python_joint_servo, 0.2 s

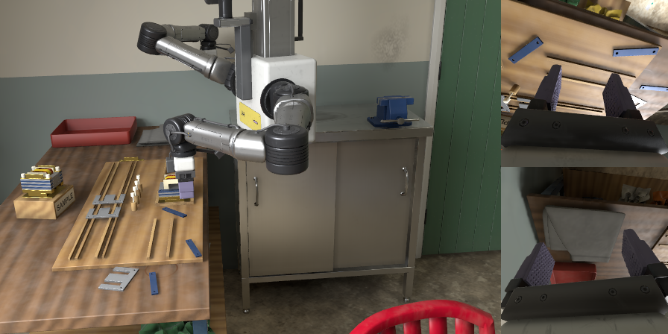R joints 115 29 69 119 67 86 29, 48 -623 283, 0 0 -100, 0 100 0, 94. L joints 85 69 -86 130 88 -91 50, 390 303 139, 0 0 -100, 19 98 0, 58. Torso joints 305. Base. Camera 682 1652 703, -32 -88 -35, -94 35 -2
right.servo_j([2.011, 0.503, 1.210, 2.080, 1.172, 1.500, 0.503])
right.gripper.move(0.094)
left.servo_j([1.483, 1.198, -1.505, 2.262, 1.539, -1.580, 0.872])
left.gripper.move(0.058)
torso.move(0.305)
base.move(0.000, 0.000, 0.000)

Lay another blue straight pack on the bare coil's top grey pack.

left.servo_j([1.449, 1.224, -1.510, 2.118, 1.511, -1.550, 0.349])
left.gripper.move(0.030)
